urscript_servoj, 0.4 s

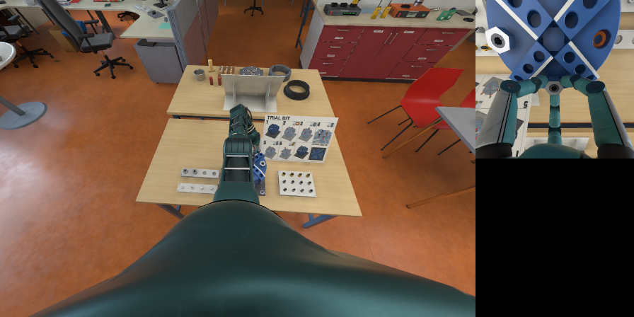R joints 6 55 27 -34 -104 -59, 585 -116 200, 0 0 -100, 63 77 0, 26, tips 0 -22 152, 18 10 152, -18 11 153. Torso joints 797. Camera 99 -7 917, 52 -5 -85, -9 -100 0
servoj([0.1101, 0.9575, 0.4675, -0.5886, -1.8103, -1.0220])
rq_move(210)
set_thumb([0.000, -0.022, 0.152])
set_index([0.018, 0.010, 0.152])
set_middle([-0.018, 0.011, 0.153])
set_torso([0.797])

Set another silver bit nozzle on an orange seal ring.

servoj([0.0979, 0.8428, 0.7313, -0.6668, -1.7974, -1.3033])
rq_move(190)
set_thumb([0.000, -0.028, 0.152])
set_index([0.024, 0.014, 0.152])
set_middle([-0.024, 0.014, 0.152])
